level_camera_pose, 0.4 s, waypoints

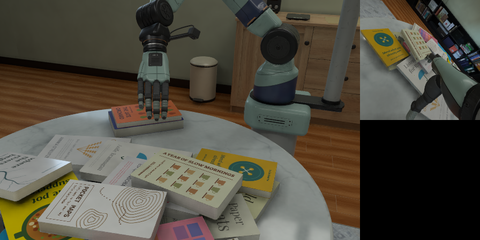R -43 361 813, 1 100 0, 4 0 -100, 96, tips 15 -36 106, 21 130 107, 4 130 108, -12 131 105, -31 125 84. Camera 505, 0 44 90, 100 -1 0
R489590453501600500504500400096t500500500i500500500m500500500r500500500l500500500

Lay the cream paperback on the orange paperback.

R503590413500600500478500402096
